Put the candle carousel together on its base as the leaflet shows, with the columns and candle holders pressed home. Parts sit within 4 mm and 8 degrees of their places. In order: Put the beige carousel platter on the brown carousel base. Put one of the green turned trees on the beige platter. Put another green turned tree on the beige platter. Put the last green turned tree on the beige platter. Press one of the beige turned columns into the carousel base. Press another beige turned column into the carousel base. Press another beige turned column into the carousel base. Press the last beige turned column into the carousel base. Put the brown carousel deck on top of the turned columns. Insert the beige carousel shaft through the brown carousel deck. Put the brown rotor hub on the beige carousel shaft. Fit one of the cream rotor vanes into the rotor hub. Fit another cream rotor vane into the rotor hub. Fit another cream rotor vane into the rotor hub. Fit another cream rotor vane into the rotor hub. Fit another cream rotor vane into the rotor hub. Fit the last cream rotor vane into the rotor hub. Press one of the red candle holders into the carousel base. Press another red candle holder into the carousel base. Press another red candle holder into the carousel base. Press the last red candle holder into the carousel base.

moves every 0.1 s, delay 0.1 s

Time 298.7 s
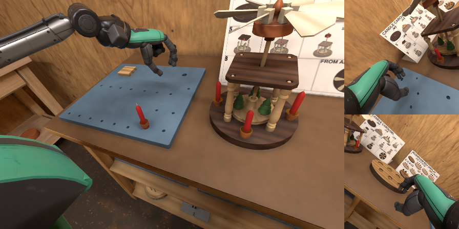C543 R624534225508597525529474592032t515523624i524571625m506570625r490540566l479539560e573526127 L487553360521597515421526444032t515476624i524430625m506429625r490460566l479461559e388522293 E536532

R500501500 E472496
E454493
E452492
E467495
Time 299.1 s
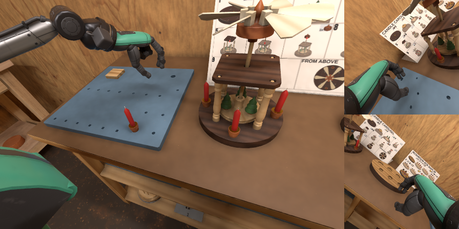C543 R624534240505597525517474595032t515523624i524571625m506570625r490540566l479539560e585526136 L471554357519597517429526435032t515476624i524430625m506429625r490460566l479461559e381522278 E529531

hold
hold
hold
hold
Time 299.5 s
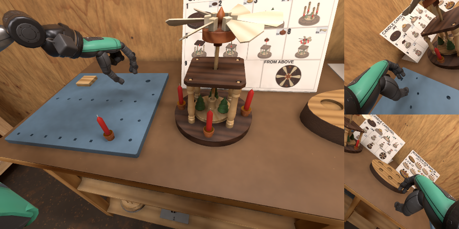C543 R623534250503597526510474596032t515523624i524571625m506570625r490540566l479539560e592526143 L461554355518597518434526429032t515476624i524430625m506429625r490460566l479461559e378522268 E525530

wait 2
L497498491499502498500t500497500i500503500m500503500
L494495481498506497500t500496499i500502500m500501500
L489493470494514495500t500498500m500501500
L486494462490520492500t500498500i500501500m500501500
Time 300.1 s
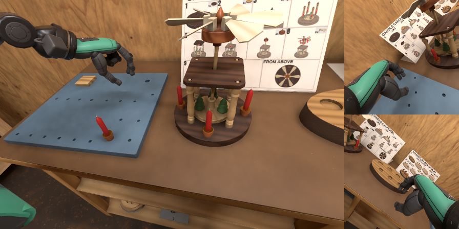C543 R623534250503597526510474596032t515523624i524571625m506570625r490540566l479539560e592526143 L459552349522596515430526433027t515474624i524432625m506431625r490460566l479461559e376520261 E525530

L484495457487525490500t500494499i499503499m500503499r500499499l500499499
L484496454485529490500t500499500i500501500m500501500r500499500l500500501
L485500456485528491500t500502500m500501500l500500501
L487505461486524493500r500500501l500500501
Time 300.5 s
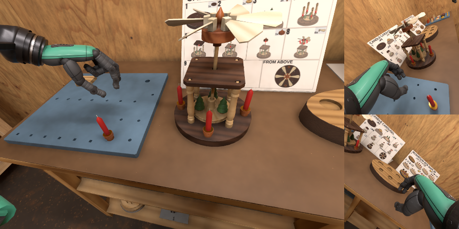C543 R623534250502597526510474596032t515523624i524571625m506570625r490540566l479539560e592526143 L453550329535592486413527458022t515470624i524433625m506433625r490459565l479461559e375522255 E525530

L491510471489517496500
L494513483493510499500
L497510492496505500500
hold
